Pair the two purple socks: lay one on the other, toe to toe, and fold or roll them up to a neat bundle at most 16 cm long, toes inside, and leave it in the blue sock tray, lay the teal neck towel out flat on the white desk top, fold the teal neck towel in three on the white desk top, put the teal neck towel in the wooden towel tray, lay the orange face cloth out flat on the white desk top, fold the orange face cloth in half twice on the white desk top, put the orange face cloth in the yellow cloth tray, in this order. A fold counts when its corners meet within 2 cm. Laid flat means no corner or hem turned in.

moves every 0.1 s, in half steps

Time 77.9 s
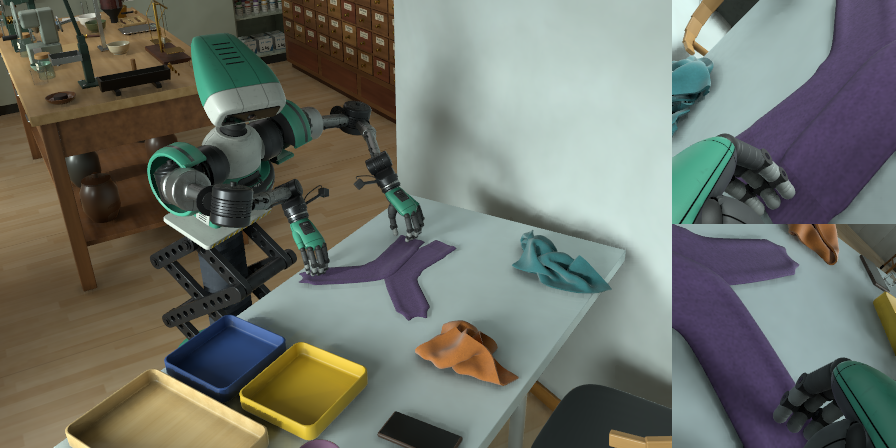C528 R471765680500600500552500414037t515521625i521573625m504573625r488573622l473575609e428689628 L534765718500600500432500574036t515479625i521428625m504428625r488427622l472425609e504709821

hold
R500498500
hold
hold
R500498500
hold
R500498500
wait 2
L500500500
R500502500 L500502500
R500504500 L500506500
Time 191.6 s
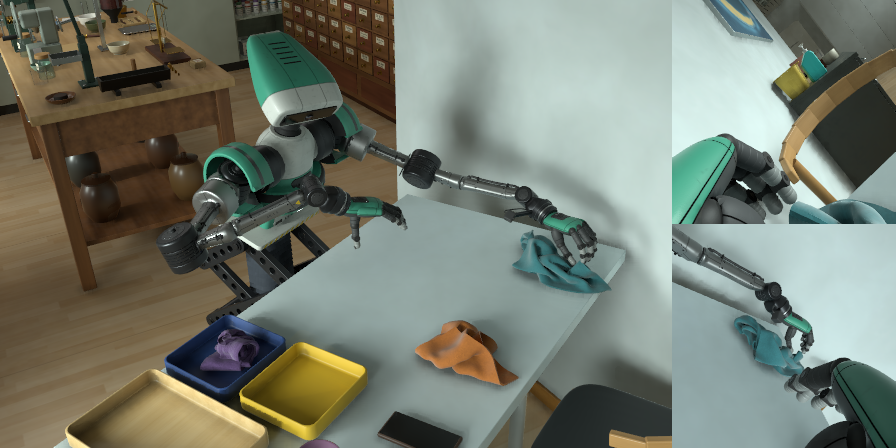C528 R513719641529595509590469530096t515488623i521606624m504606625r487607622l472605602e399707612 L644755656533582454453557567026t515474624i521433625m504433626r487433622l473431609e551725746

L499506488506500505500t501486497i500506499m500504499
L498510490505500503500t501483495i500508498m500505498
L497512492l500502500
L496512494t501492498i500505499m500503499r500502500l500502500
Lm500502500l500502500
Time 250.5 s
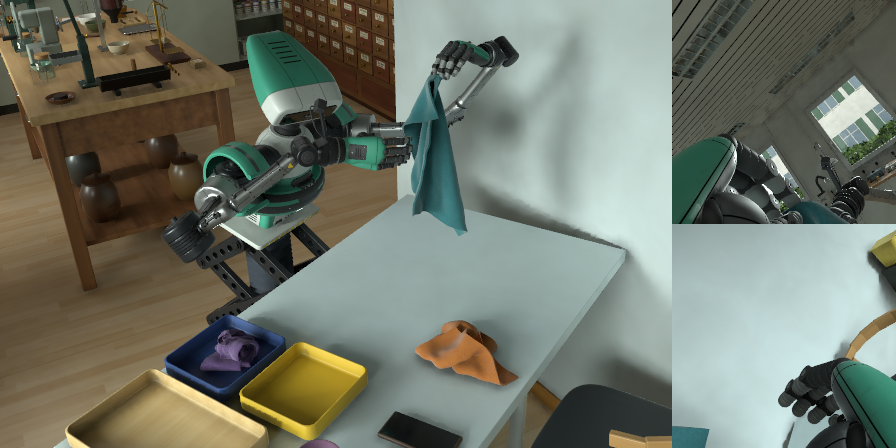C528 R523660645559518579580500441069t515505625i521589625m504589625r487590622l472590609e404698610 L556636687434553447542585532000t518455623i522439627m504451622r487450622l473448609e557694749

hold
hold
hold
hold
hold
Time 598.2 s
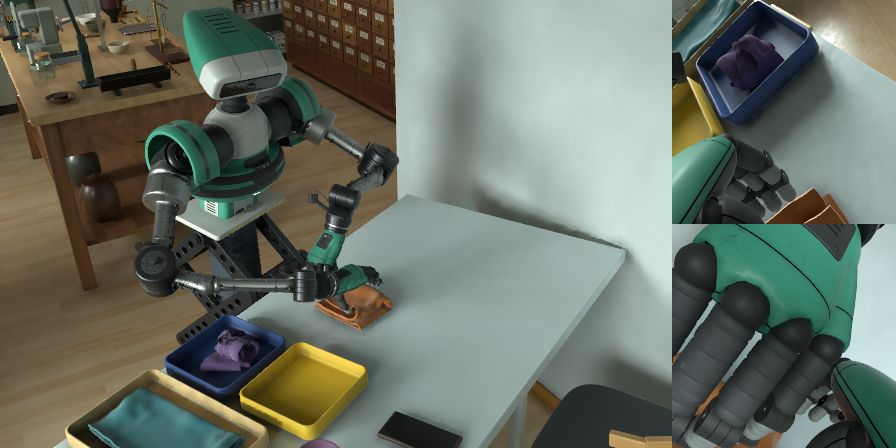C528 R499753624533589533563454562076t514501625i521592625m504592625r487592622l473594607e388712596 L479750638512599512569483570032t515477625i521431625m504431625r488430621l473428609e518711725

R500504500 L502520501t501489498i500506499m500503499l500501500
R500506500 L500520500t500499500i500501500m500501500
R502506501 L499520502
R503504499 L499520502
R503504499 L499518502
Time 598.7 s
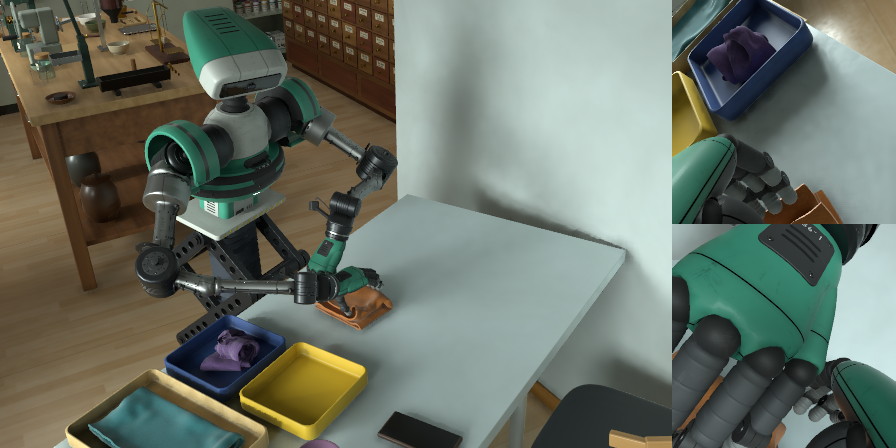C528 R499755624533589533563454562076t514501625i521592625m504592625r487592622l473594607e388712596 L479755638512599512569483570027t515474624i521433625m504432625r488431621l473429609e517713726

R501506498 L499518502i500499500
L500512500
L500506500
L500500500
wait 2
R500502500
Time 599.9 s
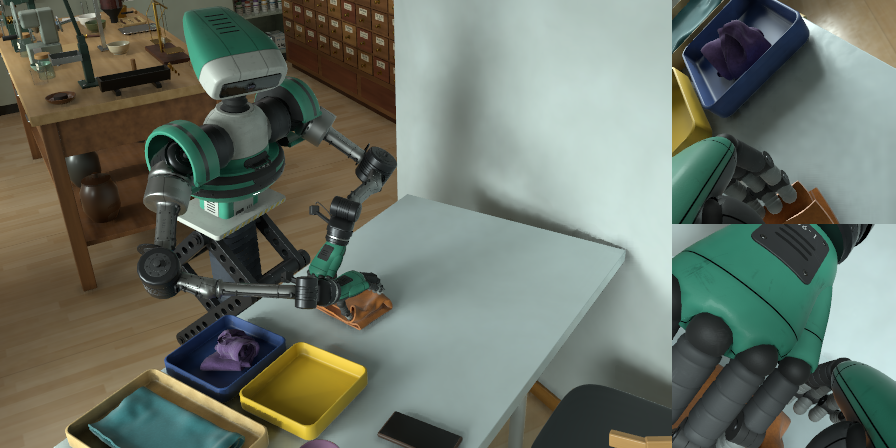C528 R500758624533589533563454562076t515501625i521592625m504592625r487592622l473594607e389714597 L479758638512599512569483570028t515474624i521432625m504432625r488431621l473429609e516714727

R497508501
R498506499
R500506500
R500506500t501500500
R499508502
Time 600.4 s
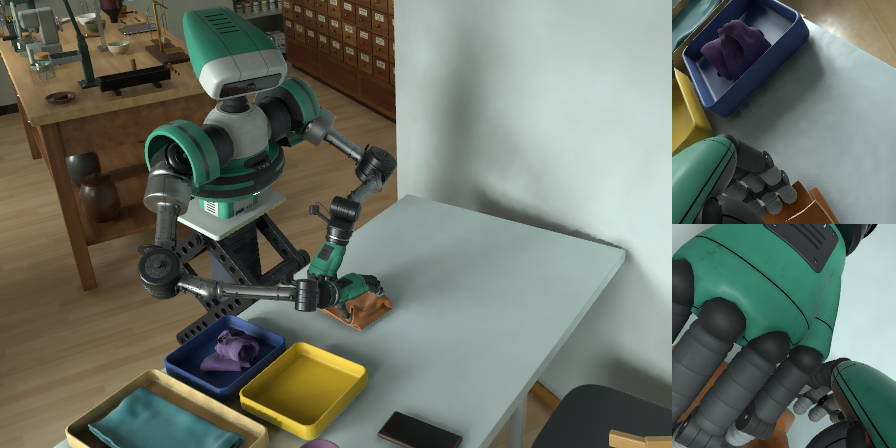C528 R500760624533589533563454562076t514501625i521592625m504592625r487592622l473594607e389714597 L479758638512599512569483570028t515474624i521432625m504432625r488431621l473429609e516714727

R499508502
R500498500
hold
hold
Rt501499499
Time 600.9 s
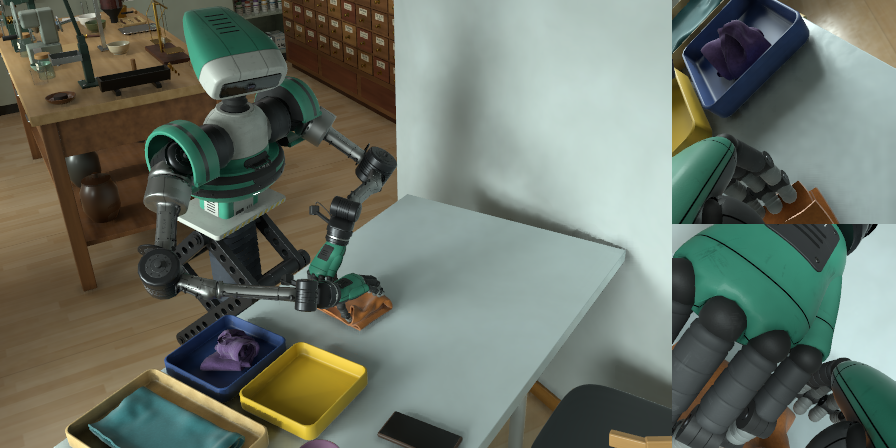C528 R500760624533589532563454562075t515502625i521592625m504592625r487592622l473594607e389714597 L479758638512599512569483570028t515474624i521432625m504432625r488431621l473429609e516714727

hold
hold
R499500502 L500500500
L502504501
L501508503
R500500500500502500500t501500501 L503512504
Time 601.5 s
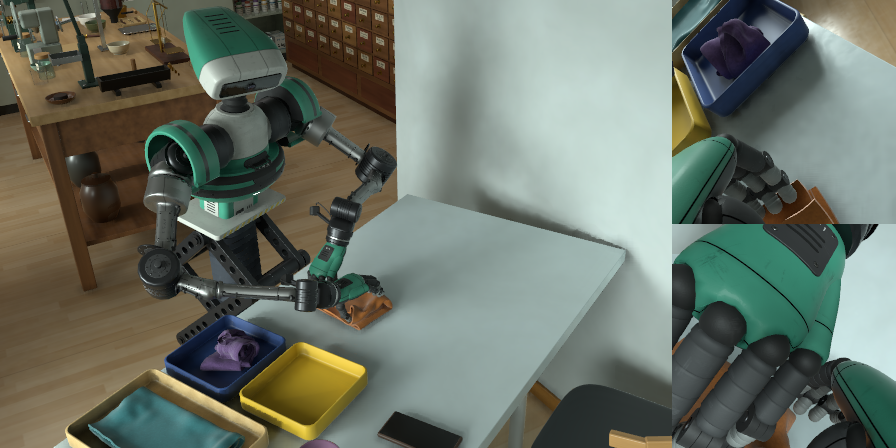C528 R499760624533589532563454562076t515501624i521592625m504592625r487592622l473594607e389714597 L479758638512599512569483570028t515474624i521432625m504432625r488431621l473429609e516714727

L501512503
L502512501
L500510500
Rt501499500 L500508500
L500508500
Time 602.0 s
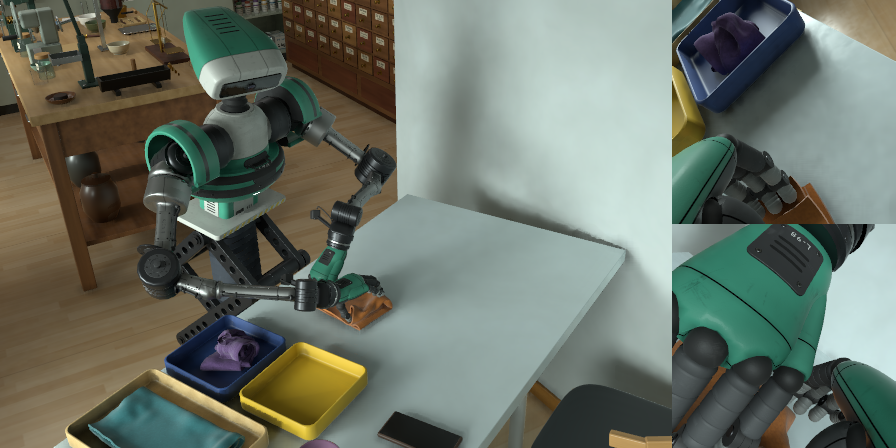C528 R499760624533589532564454562075t515502625i521592625m504592625r487592622l473594607e389714597 L480761639512599512569483570028t515474624i521432625m504432625r488431621l473429609e516715728

L500506500
L500504500
Rt501498500 L500504500
L500504500
L498504499
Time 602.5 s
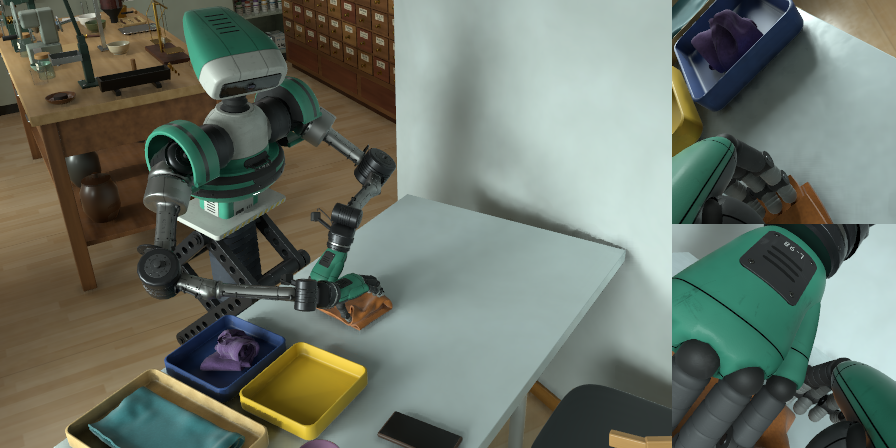C528 R500760624533589532564454562076t515501625i521592625m504592625r487592622l473594607e389714597 L480763638512599512569483570028t515474624i521432625m504432625r488431621l473429609e516715728

L499504502
L499506502
L499506502m500499500
L500498500
Rt500499499
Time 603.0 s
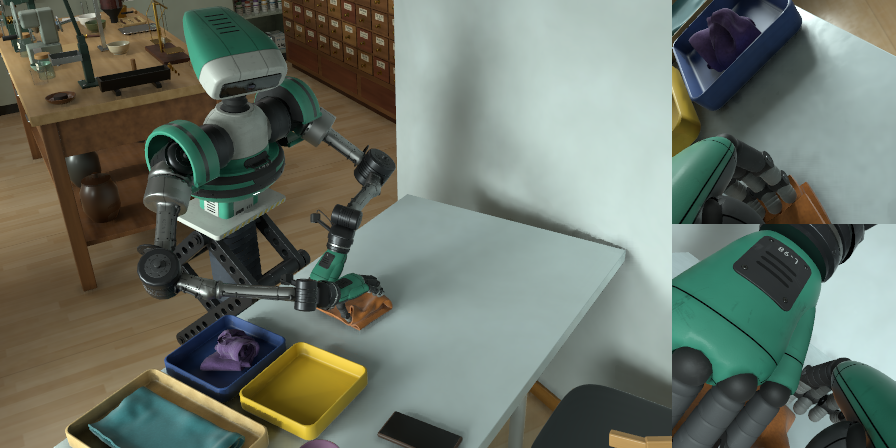C528 R500760624533589532564454562076t515501625i521592625m504592625r487592622l473594607e389714597 L479763639512599512569483570028t515475624i521432625m504432625r488431621l473429609e515716728

hold
Rt500498499
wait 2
L504500502t500503500i500497500m500496500r500498500l500498500
Rt501499501 L506500505497500501500l500497500
L508500506494500504500t500504500i500497500m500494500r500497500l500496500
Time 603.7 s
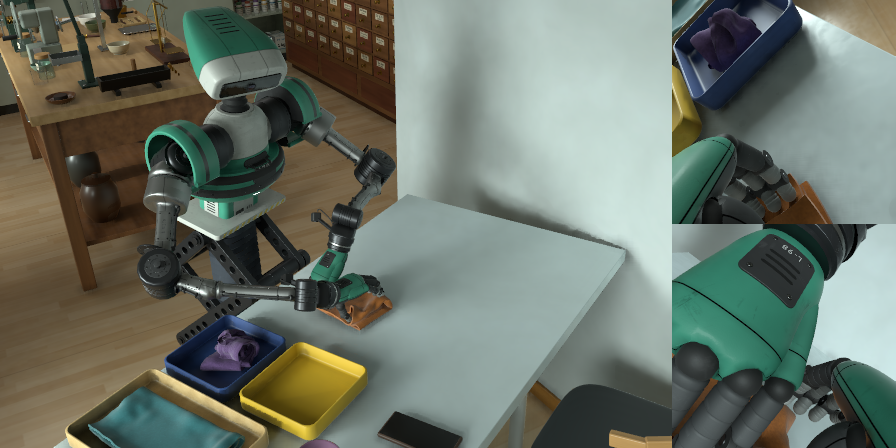C528 R499760624533589532564454562076t515501624i521592625m504592625r487592622l473594607e389714597 L480763639511599512569484570032t515476624i521430625m504430625r488429621l473428609e516715729

L508502506491500509500i500498500
L506502505490500511500i500498500l500499500
L506502505490500511500t500499500i500501500m500501500r500501500l500502500
L504502506488500510500t500495499i500502500m500501500r500505500l500505500
L505502507488500512500t501489498i500506499m500503500
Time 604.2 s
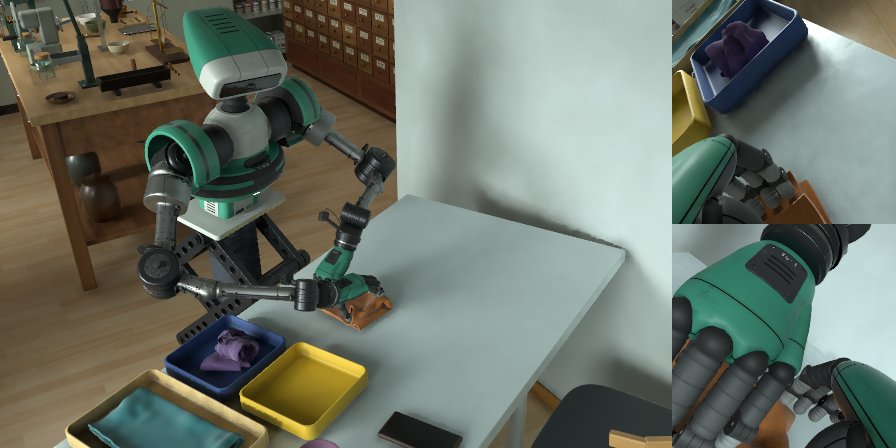C528 R500760624533589532564454562076t515501625i521592625m504592625r487592622l473594607e389714597 L481763640503600503570495571034t515476624i521428625m504427625r488429621l473427609e516717735

L504500506487500514500t501483496i500509498m500504499
Rt500498499 L506498505487500514500t502480495i500510498m500505499l500502500
R500500500 L506496505487500514500i500508498m500505498r500502500l500502500
L506496505487500514500t501490497i500506499m500505499r500503500l500503500
L505498507487500514500t500495498i500505499m500504499r500504500l500504500
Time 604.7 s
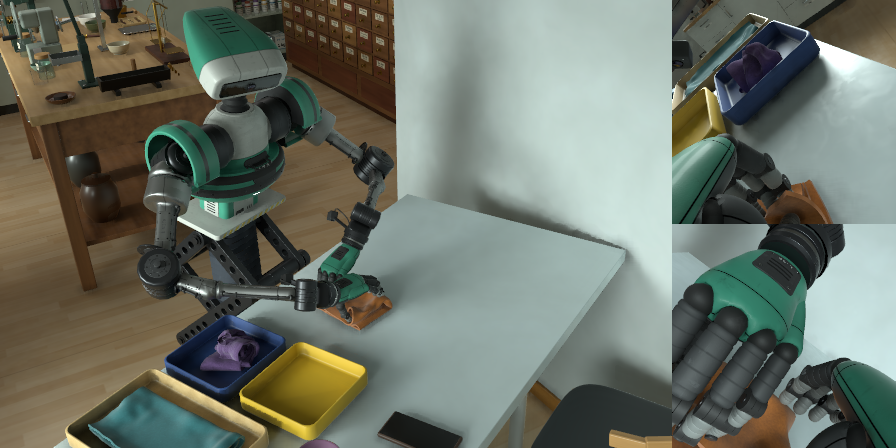C528 R500760624533589532564454562076t515501624i521592625m504592625r487592622l473594607e389714597 L482763641492599492570512571005t517456620i521439623m504433623r488434622l473432609e515720743

L507498508488500512500t500495498i499505499m500504500r500504500l500504500
Rt500499500 L507500508492500507500i499506499r500503500
L506500505496500505500t500495499r500502500l500502500
L505502504t501494498i500506498m500503500r500502500l500502500
L505502504t501493498i500507498r500502500l500503500
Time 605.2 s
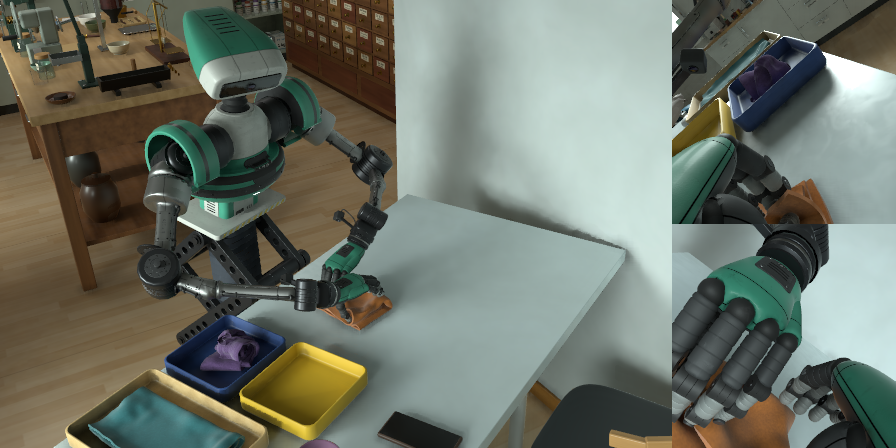C528 R500760624533589532564454562076t515501624i521592625m504592625r487592622l473594607e389714597 L483763642486598485569521570003t516456620i520440624m504437624r488438622l473436609e514721747

L505502504m500503500r500503500
Lt501493497i500508498
Lt501492497m500503499l500501500
L502502501501500498500i500509498m500503499r500501500l500501500
Lr500501500
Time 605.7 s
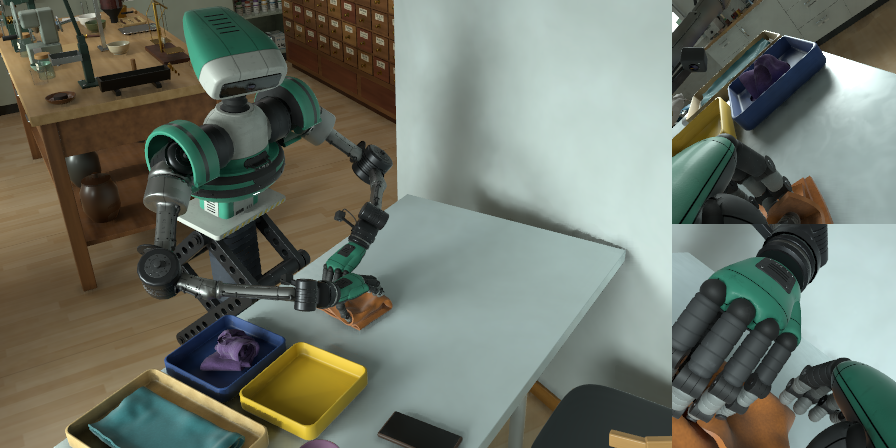C528 R500760624533589532564454562076t515501624i521592625m504592625r487592622l473594607e389714597 L484763643486598485569520570002t517455620i521440625m504438624r488441622l473439609e515720748

Lm500504499l500501500
Lt500490497i499509497r500501500l500501500
Lr500501500
Rt500499501 Ll500501500
Li500511496m501504499r500502500l500502500
Lt501490495
L498500499503500499500
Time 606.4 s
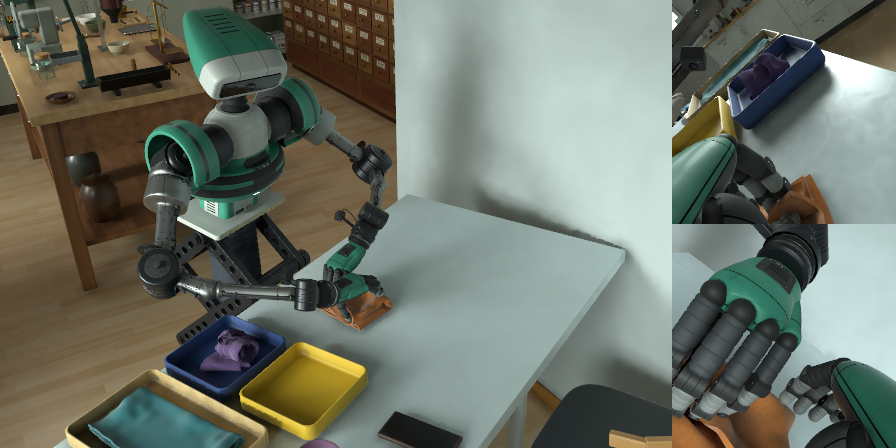C528 R500760624533589532564454562076t515501625i521592625m504592625r487592622l473594607e389714597 L484763643486598485569520570001t517455621i521439625m504439624r488443622l473442609e515720748

Lm500505499
Rt501499499 L498498499505502498500
R500500500 L498496499505502498500
L496494498504502495500
Rt500499499 L496496498504500495500
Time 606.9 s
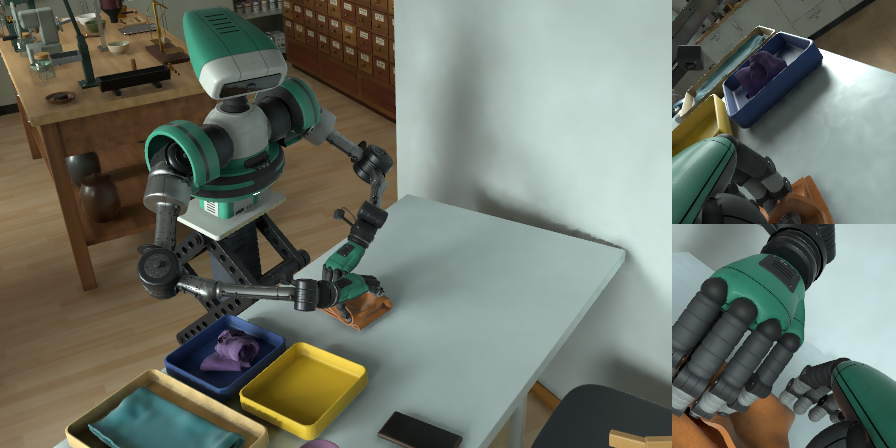C528 R500760624533589532564454562076t515501624i521592625m504592625r487592622l473594607e389714597 L484762643488599489570516570001t517456621i521440625m504440625r488444622l473442609e515720746

L497496496504500495500
L495496496506500496500
Rt500499500 L495494496507500495500
L495494496505500494500
L495494496505500494500
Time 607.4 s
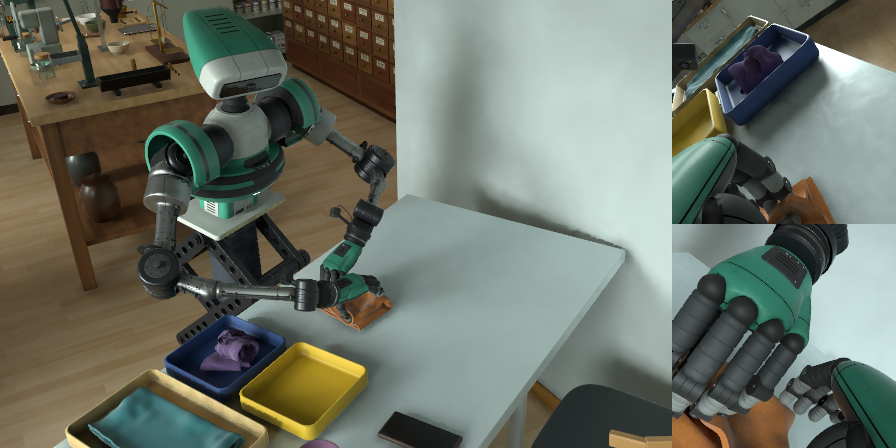C528 R500760624533589532564454562076t515501624i521592625m504592625r487592622l473594607e389714597 L483761642493600494570510570001t517456621i521440625m504440625r488444622l473442609e516718743

L494496495505500494500
L495498496505500494500
hold
Rt500500501
hold
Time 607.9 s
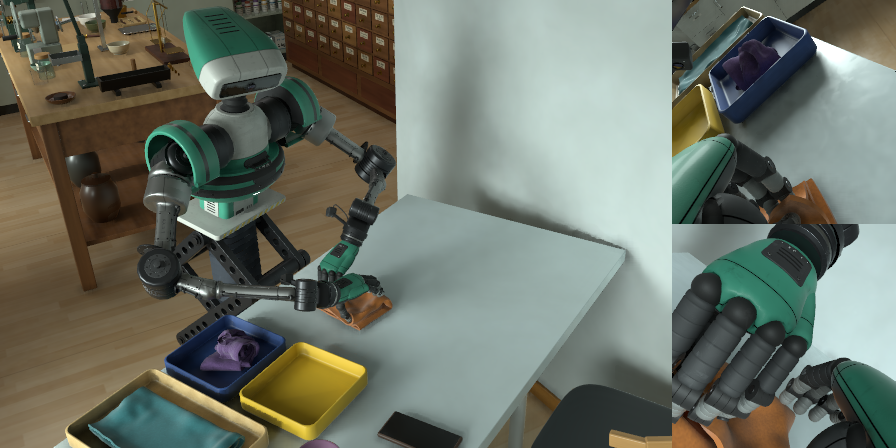C528 R500760624533589532564454562076t515501624i521592625m504592625r487592622l473594607e389714597 L483761641496600497571505571001t517456621i521440625m504440625r488444622l473442609e516718740

L500498500
hold
L499498497505500494500
L497496496512500488500
L495494496518500482500
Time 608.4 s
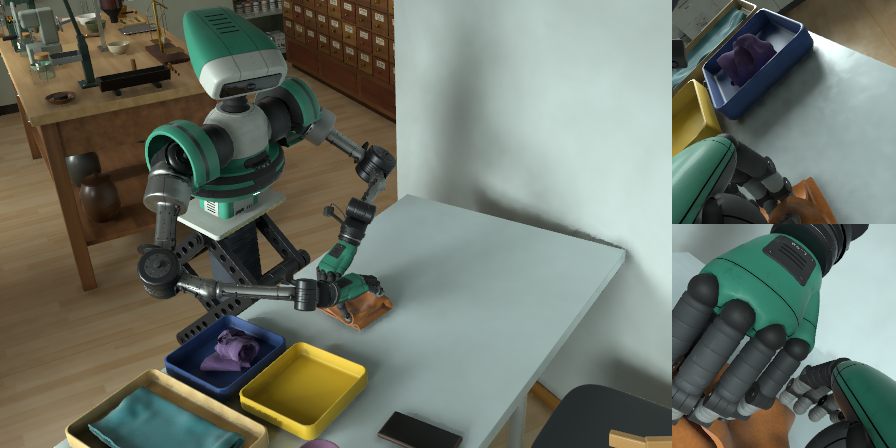C528 R500759624533589532564454562076t515501625i521592625m504592625r487592622l473594607e389714597 L483760641502600502571497571001t517456621i521440625m504440625r488444622l473442609e517717738

Rt500499499 L494494495521500479500
L492494494522500477500t500494498i500508498m500503499r500499500l500499500
L493494497521500479500t499505502i500502500m500499500r500495500l500495500
L496494498519500480500t498513503i500497501m500497501r500493500l500493500
L500492500519500480500i500497500
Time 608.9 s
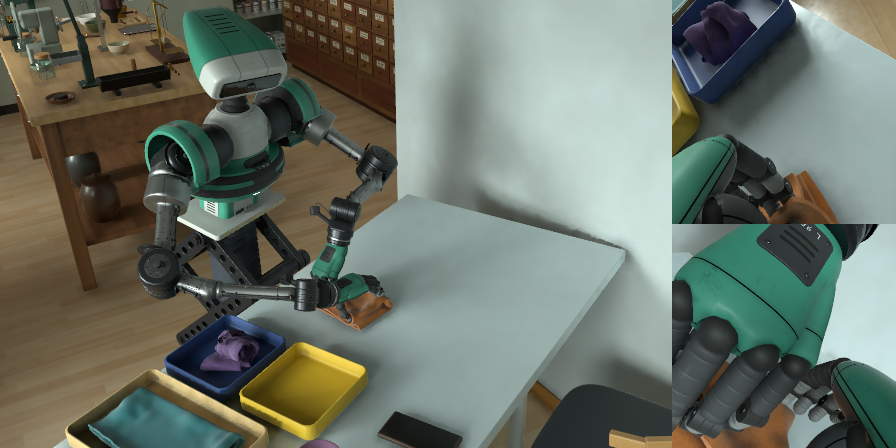C528 R500760624533589532564454562076t515501624i521592625m504592625r487592622l473594607e389714597 L482759641519596519568473568009t516463623i521440625m504439625r488439622l473437609e517712726

L500490500518500482500t499514501i500492500m500494500r500493500l500493500
L500490500518500482500t500505501i500498500m500499500r500498500l500498500
L498490499516500485500t500506500i500495500m500495500r500495500l500495500
L499490497512500488500i500497500
L496492498508500493500
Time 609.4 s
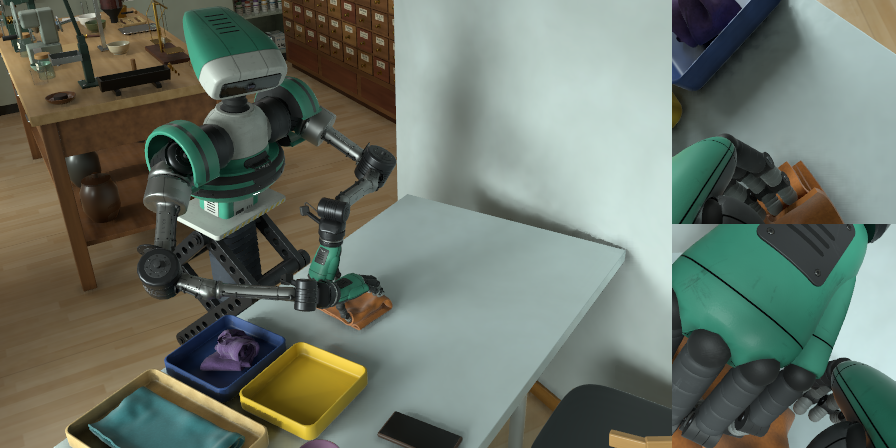C528 R500760624533589532564454562076t515501624i521592625m504592625r487592622l473594607e389714597 L482756641531590532563455563026t515474624i521433625m504433625r488432622l473430609e516708717

L496494498504500495500
Lr500499500
Rt500499501 L498498499501500498500
L500500500
hold
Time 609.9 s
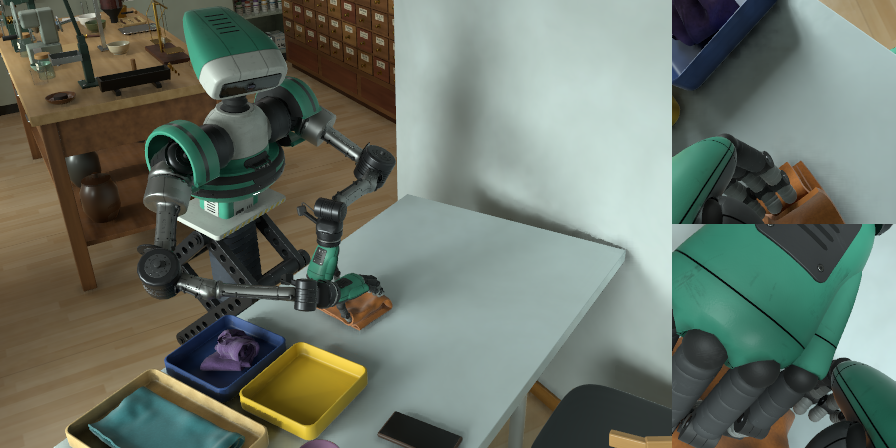C528 R500759624533589532564454562076t515501625i521592625m504592625r487592622l473594607e389714597 L482756641533588533562453563028t515475624i521432625m504432625r488431622l473430609e515707715

hold
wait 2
Rt500499499 L499502502491500509500
L499504502483500516500
L502508505478500523500e516516554
L504510506475500524500
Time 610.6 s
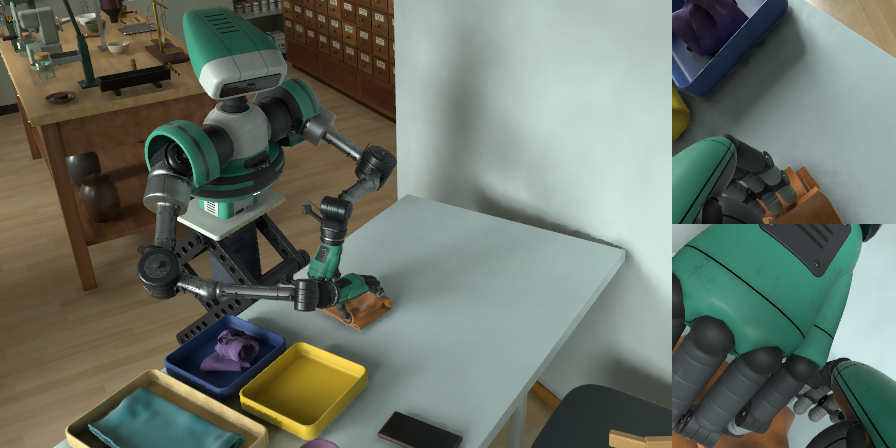C528 R499760624533589532564454562076t515501624i521592625m504592625r487592622l473594607e389714597 L482757641524594525566465566028t515475624i521432625m504432625r488431622l473430609e517710721

L505516507475500524500
L505518507478500523500
L506518505481500520500
L506514505482500518500
L505510503484500515500
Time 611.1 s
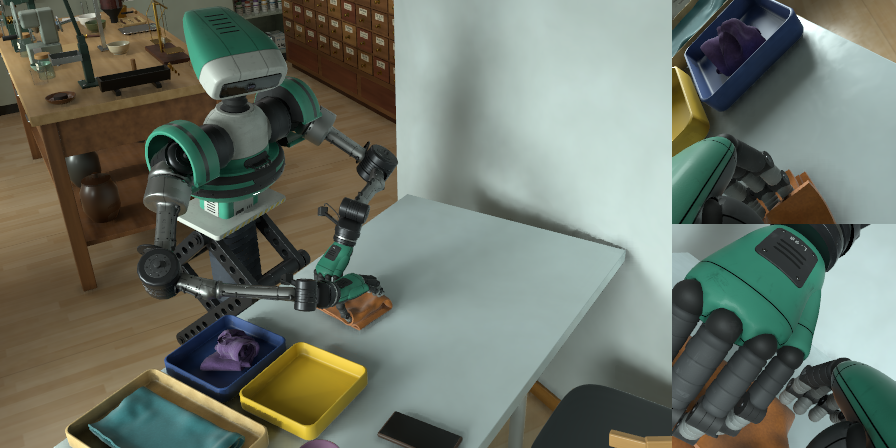C528 R500760624533589532564454562076t515501624i521592625m504592625r487592622l473594607e389714597 L482761642507600507570490571028t515475624i521432625m504432625r488431622l473430609e517715734

L504506502488500512500t500498500i500502500m500502500r500503500l500502500
L498504499491500509500t501497500i500501500m500501500r500506500l500506500
L496502498t501491498i500504499m500503499r500506500
L495500496498500504500t500497500i500504500m500504500r500503500l500503500
L495500496t500496499i500503499m500502499r500503500l500502500
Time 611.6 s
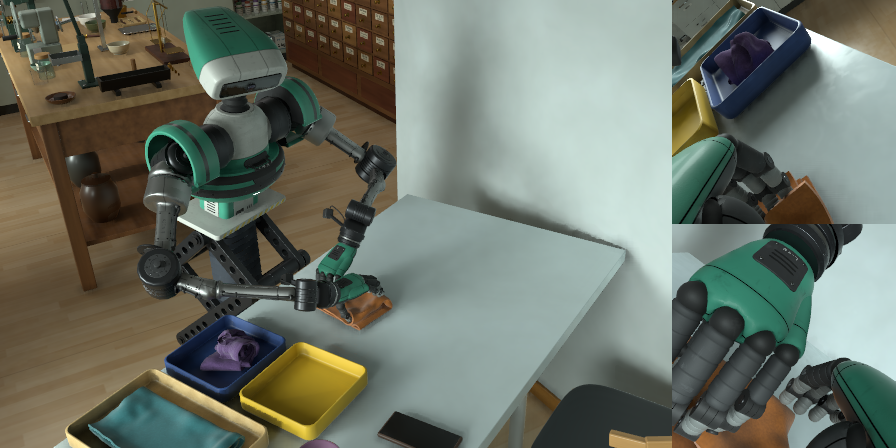C528 R500760624533589532564454562076t515501624i521592625m504592625r487592622l473594607e389714597 L482762641500600500571500571019t515469623i521435625m504435625r488437622l473435609e517717738

L497500496t501491498i500505499m500503499l500502500
L496500498t502481494i499510497m500505498r500504500l500503500
Rt501500500 L496500498
L495500497m500505499l500503500
Li500506499r500502500l500503500
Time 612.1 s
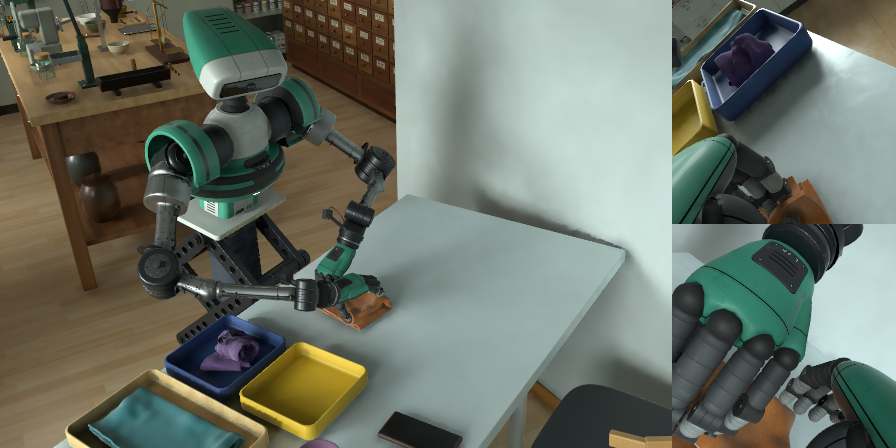C528 R500760624533589532564454562076t515501624i521592625m504592625r487592622l473594607e389714597 L481762640499600500571500571000t516457620i520442623m504441623r488441622l473438609e516717737

Lt501493498m500503500r500502500
Lt501492497i500507498r500502500l500502500
Rt500499500 Lt501491497i500507498m500503500r500503500l500502500
Lt501490496i500508497m500503499r500503500l500503500
hold
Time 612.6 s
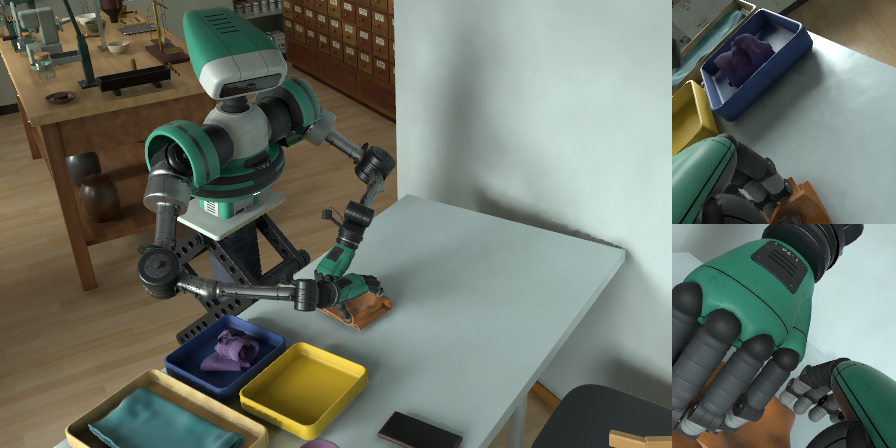C528 R500760624533589532564454562076t515501624i521592625m504592625r487592622l473594607e389714597 L481762640499600500571500571000t517456621i521442624m504443624r488445622l473443609e516717737

Li499509497m501503499r500502500
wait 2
Lt501489496i500509497m500503499l500501500
hold
Li500510497r500501500
Lm500504499l500501500
hold
L500500500501500498500t501488495r500501500l500501500
L499496497503500495500i499511496m500504498l500501500
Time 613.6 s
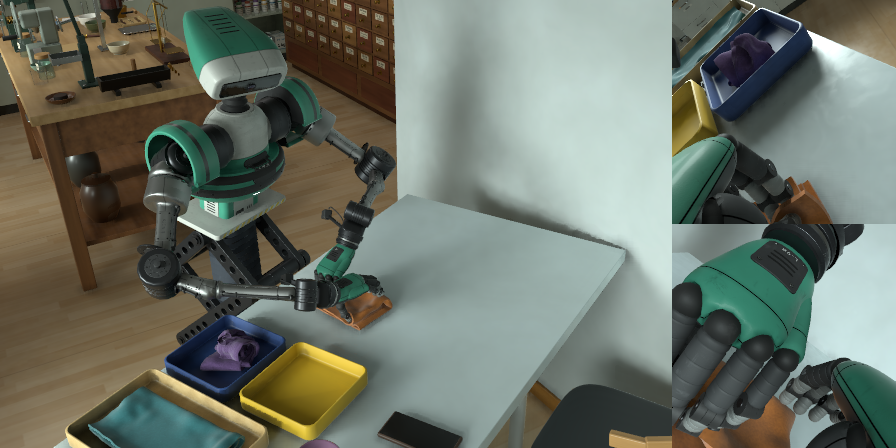C528 R500760624533589532564454562076t515501624i521592625m504592625r487592622l473594607e389714597 L481762640500600500571500571000t517456622i521443625m504445624r488447622l473445609e516717737

L498492495506500492500r500501500
L498492495509500491500
L497494496509498491500t501487495
L497494496509500491500
L495496496508500493500
